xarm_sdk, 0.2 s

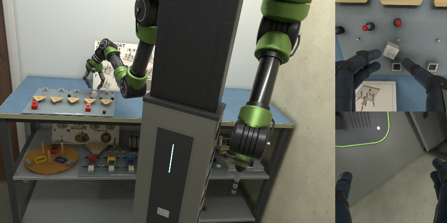R 129 -220 758, 21 0 -98, 98 0 21, 126, tips 0 -75 146, 12 74 147, -12 74 147. L 335 650 918, 0 0 -100, -43 90 0, 33, tips 0 26 146, 12 -25 147, -12 -25 147. Base. Camera -948 -214 1509, 86 28 -42, 36 -93 12
right.set_servo_cartesian([128.6, -220.1, 758.1, 168.1, 0.1, 90.2])
right.set_gripper_position(850)
right.move_thumb(0.0, -74.9, 145.6)
right.move_index(11.5, 73.7, 146.7)
right.move_middle(-11.5, 73.7, 146.7)
left.set_servo_cartesian([334.6, 650.3, 918.5, -179.9, -0.1, -154.3])
left.set_gripper_position(224)
left.move_thumb(0.0, 25.5, 145.7)
left.move_index(11.5, -24.8, 146.9)
left.move_middle(-11.5, -24.7, 146.6)
base.move(0.0, 0.0, 0.0)

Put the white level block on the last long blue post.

right.set_servo_cartesian([128.6, -220.0, 758.1, 168.2, 0.0, 90.2])
right.move_index(11.5, 73.6, 146.8)
right.move_middle(-11.5, 73.6, 146.8)
left.set_servo_cartesian([334.5, 650.4, 887.6, -179.9, -0.1, -154.3])
left.move_thumb(0.0, 26.0, 145.7)
left.move_index(11.5, -25.6, 147.0)
left.move_middle(-11.5, -25.3, 146.5)
base.move(-0.2, 0.0, 0.0)
